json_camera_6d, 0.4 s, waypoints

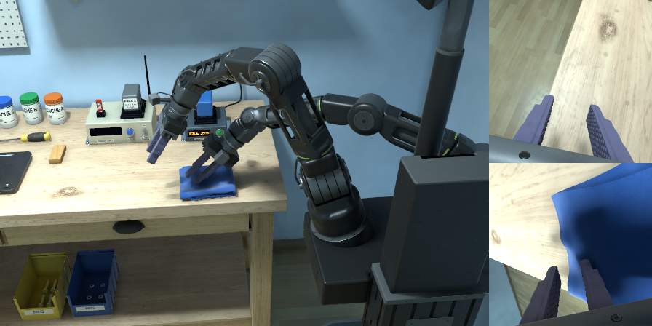R -156 41 1600, -70 64 30, 69 53 49, 28. L -269 -26 1505, -51 75 41, -17 -56 81, 44. Camera 994, -1 -82 -57
{"right": {"position": [-0.156, 0.041, 1.600], "rotation": [-0.157, -0.556, 0.816, 0.694, 0.526, 0.492], "gripper": 0.028}, "left": {"position": [-0.269, -0.026, 1.505], "rotation": [-0.841, -0.346, -0.417, -0.172, -0.559, 0.811], "gripper": 0.044}}

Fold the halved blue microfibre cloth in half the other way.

{"right": {"position": [-0.049, -0.056, 1.554], "rotation": [-0.157, -0.557, 0.816, 0.695, 0.524, 0.492], "gripper": 0.028}, "left": {"position": [-0.268, -0.026, 1.506], "rotation": [-0.840, -0.346, -0.418, -0.173, -0.560, 0.810], "gripper": 0.044}}
